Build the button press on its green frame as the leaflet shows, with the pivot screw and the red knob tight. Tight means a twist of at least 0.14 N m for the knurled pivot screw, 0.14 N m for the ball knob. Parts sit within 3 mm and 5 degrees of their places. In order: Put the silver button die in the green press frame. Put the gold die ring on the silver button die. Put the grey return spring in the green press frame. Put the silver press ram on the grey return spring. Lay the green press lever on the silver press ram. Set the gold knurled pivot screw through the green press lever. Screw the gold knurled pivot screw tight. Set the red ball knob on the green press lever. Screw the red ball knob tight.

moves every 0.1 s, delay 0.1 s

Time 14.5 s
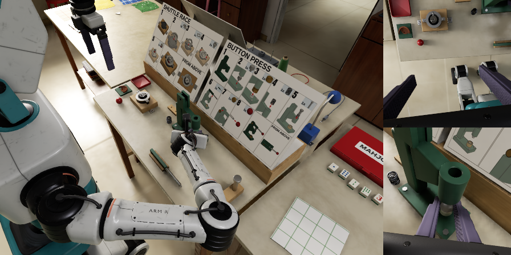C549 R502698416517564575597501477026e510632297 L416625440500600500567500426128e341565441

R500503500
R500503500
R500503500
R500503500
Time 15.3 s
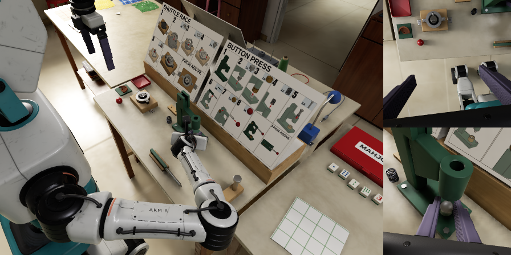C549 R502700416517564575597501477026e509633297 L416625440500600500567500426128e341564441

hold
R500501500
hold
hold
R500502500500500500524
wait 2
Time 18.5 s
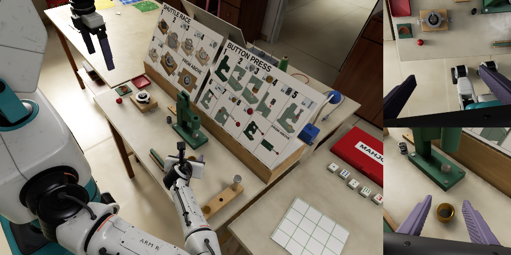C549 R498701387517564575597501477062e504632269 L416625440500600500567500426128e341565441

R500507500
hold
hold
R499500500500500500492
hold
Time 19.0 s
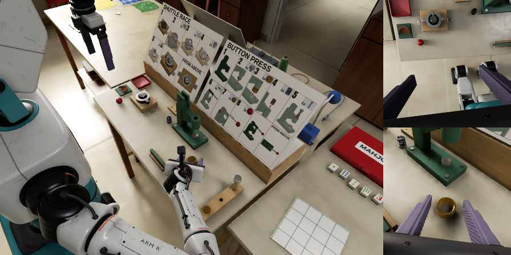C549 R498704387517564575597501477062e503633269 L416625440500600500567500426128e341565441

hold
R500500500500500500492
R500500500500500500492
R500500500500500500492
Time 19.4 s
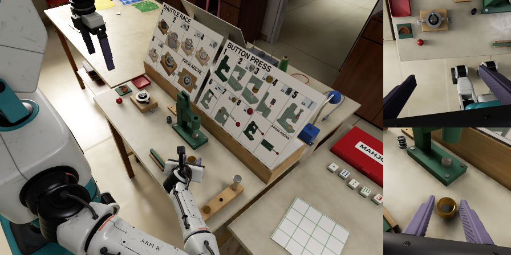C549 R498704387517564575597501477046e503633269 L416625440500600500567500426128e341565441

R500500500500500500492
R500500500500500500492
R500500500500500500492
hold
R500500500500500500492
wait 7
R500495500
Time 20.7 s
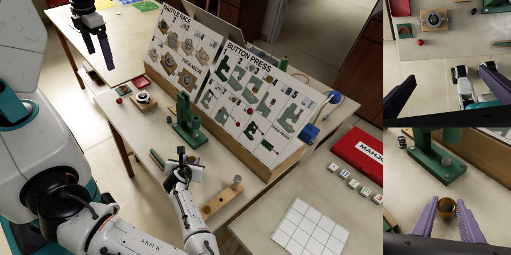C549 R498704387517564575597501477037e503633269 L416625440500600500567500426128e341565441

R500490501e502492501
R500486502
R501485503
R501486505
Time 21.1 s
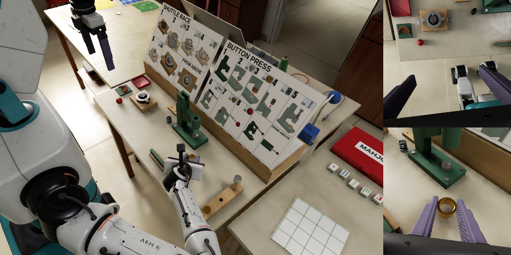C549 R498701387517564575597501477037e504631269 L416625440500600500567500426128e341565441

R501489510
R501492517
R501493522
R501495524
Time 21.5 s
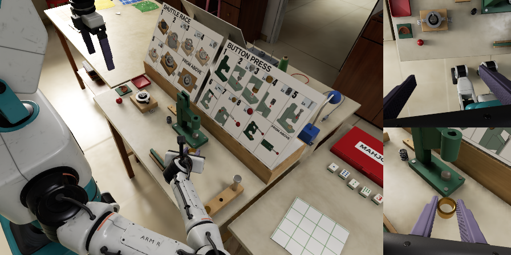C549 R498696392517564575597501477037e506629273 L416625440500600500567500426128e341565441

R501496525
R502498524
R503499523
R504499522
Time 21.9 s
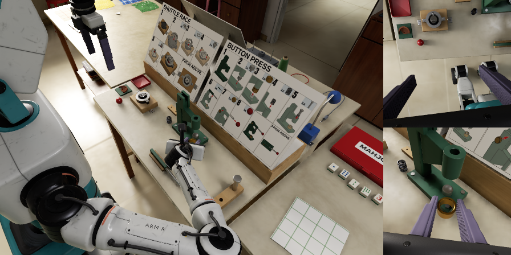C549 R499694402517564575597501477037e508630284 L416625440500600500567500426128e341565441

R505500521
R505500519e502497519
R505501516
R504501512
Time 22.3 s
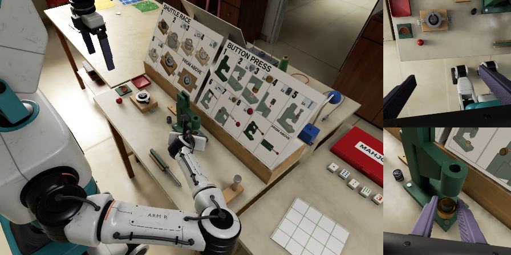C549 R501694412517564575597501477037e510630293 L416625440500600500567501426128e341565441

R502501508
R501500504
hold
hold
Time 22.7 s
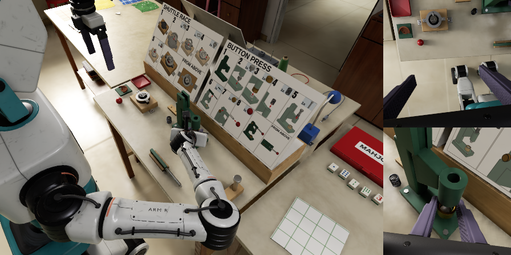C549 R502695416517564575597501477037e510630297 L416625440500600500567500426128e341564441

R500500500
hold
R500501500
R500502500
R500503500
R500503500
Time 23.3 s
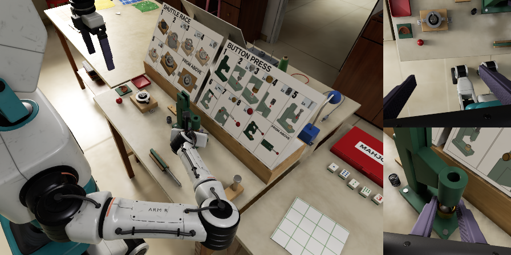C549 R502695416517564575597501477037e510630297 L416625440500600500567500426128e341564441

R500502500
R500502500
R500503500
R500504499
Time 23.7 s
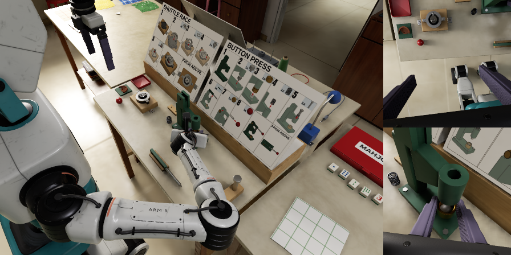C549 R502697416517564575597501477037e510631297 L416625440500600500567500426128e341564441

R500503499
R500503500
R500503500
R500503500
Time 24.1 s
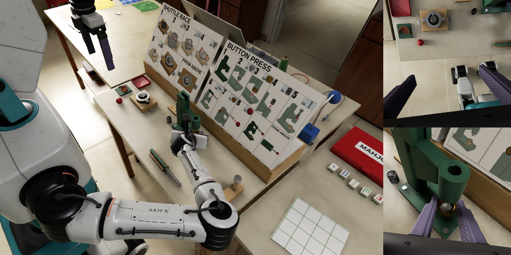C549 R502698416517564575597501477037e510632297 L416625440500600500567500426128e341564441

R500502500
R500502500
hold
R500501500
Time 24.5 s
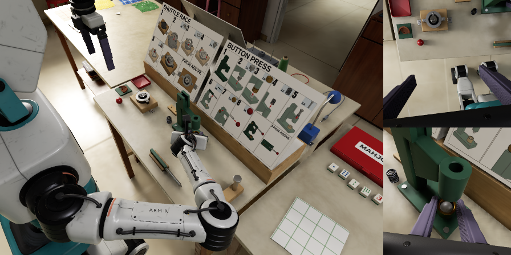C549 R502699416517564575597501477037e509633297 L416625440500600500567500426128e341564441

hold
hold
R500502500500500500515
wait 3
R500501500
hold
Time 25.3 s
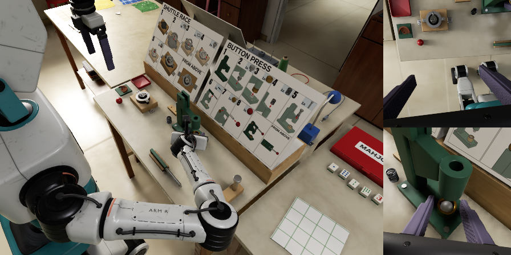C549 R502700416517564575597501477052e509633297 L416625440500600500567500426128e341564441

hold
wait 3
R499496496500500500496
R498493491
R496490485500500499500
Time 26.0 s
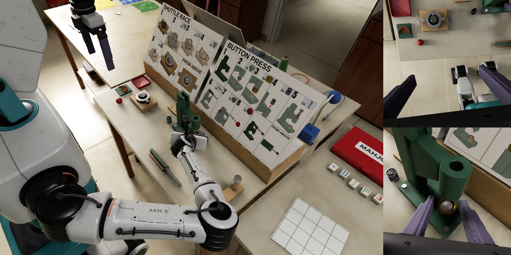C549 R502699415517564575597501477052e509633296 L416625440500600500567500426128e341564441

R495490479500500499506
R494491473
R493492471
R491494479500502500500
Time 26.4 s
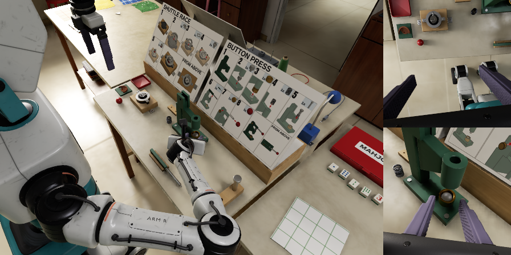C549 R500695406518564575597500476048e509631287 L416625440500600500567500426128e341564441

R488497489500505500500e500501497
R484499500500506501500
R481499509500508500500
R478499515500509500500
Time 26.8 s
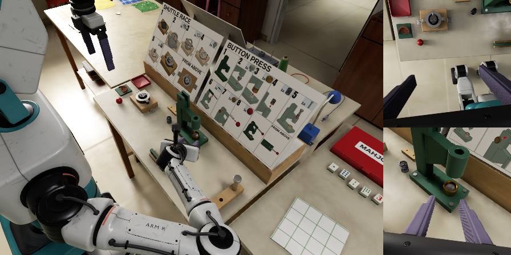C549 R495693400522564574596500471048e508631284 L416625440500600500567500426128e341565441

R475498519500508500500
R474499523500508500500
R474500526500509500500e493513557
R474499528500509500500
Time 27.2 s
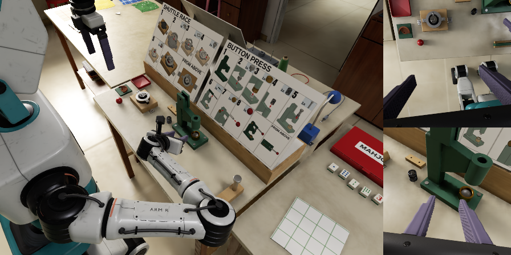C549 R484693408532564570591500459048e508638303 L416625440500600500567500426128e341565441

R474499529500508500500
R476500528500508500500
R480499527500508500500e478507547
R484501525500507500500
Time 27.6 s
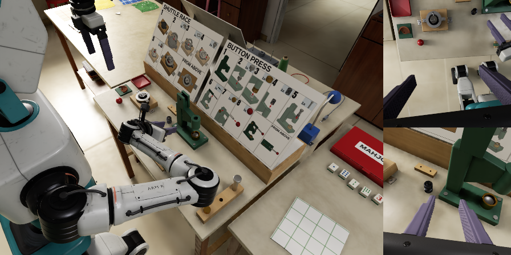C549 R473692420541564565585500447048e501644328 L416625440500600501567501426128e341565441

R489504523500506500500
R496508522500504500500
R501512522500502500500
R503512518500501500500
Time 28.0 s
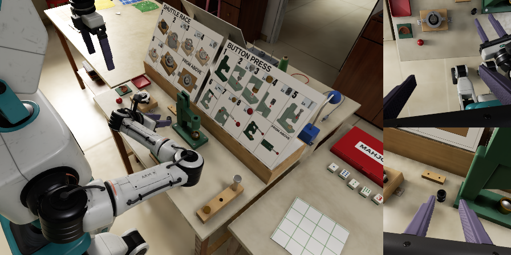C549 R468694431547564561579500439048e493647342 L416625440500600500567500426128e341565441

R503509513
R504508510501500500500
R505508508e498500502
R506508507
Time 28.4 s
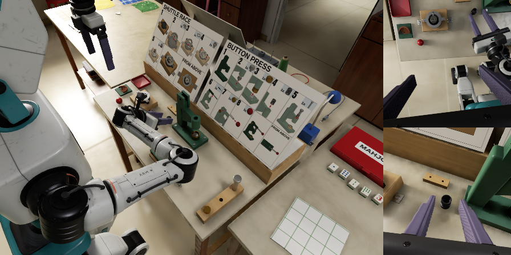C549 R469699438548564560578500438048e489649345 L416625440500600500567500426128e341565441

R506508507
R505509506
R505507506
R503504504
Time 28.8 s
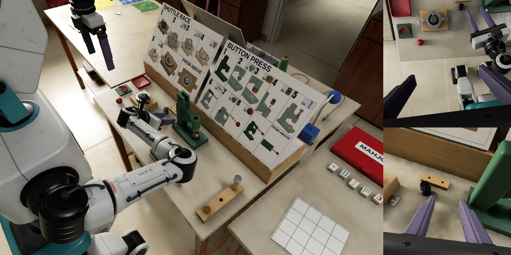C549 R472702441548564560578500438048e489649345 L416625440500600500567500426128e341565441

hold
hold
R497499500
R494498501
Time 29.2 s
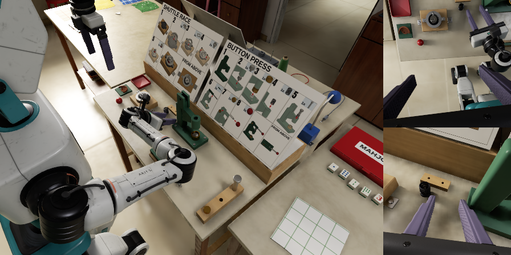C549 R473703442548564561578500438048e488650345 L416625440500600500567500426128e341565441

R490497503
R488497504
R488498507
R489499510
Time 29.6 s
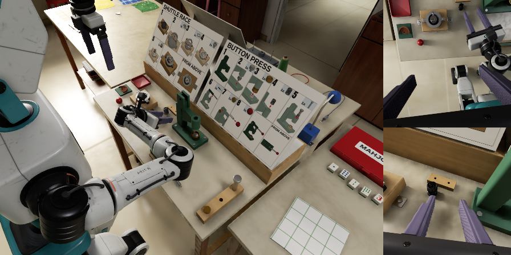C549 R468702443548564561578500438048e486650347 L416625440500600500567500426128e341565441

R490500511e489497512
R490500511
R492499510
R495500507
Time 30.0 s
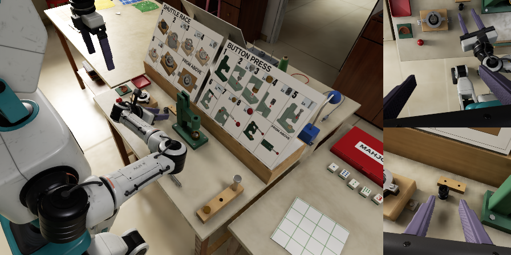C549 R464702448548564560578500438048e482649352 L416625440500600500567500426128e341565441

R497500504
R499500501
hold
hold
R504501504
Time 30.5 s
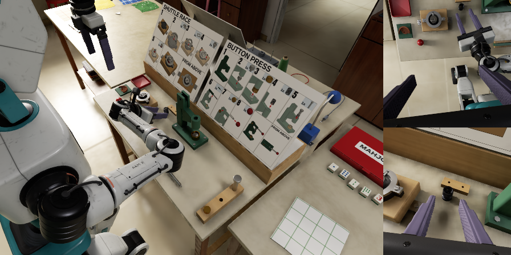C549 R463702449548564561578500438048e480649354 L416625440500600500567500426128e341565441

R508501509
R508501511
R508501511
R508502511500500500500
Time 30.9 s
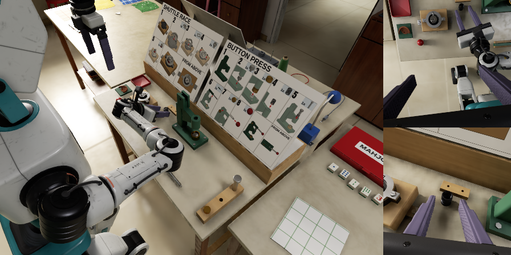C549 R465702452548564560578500438048e479649354 L416625440500600500567500426128e341565441

R508502510
R505501506
hold
hold
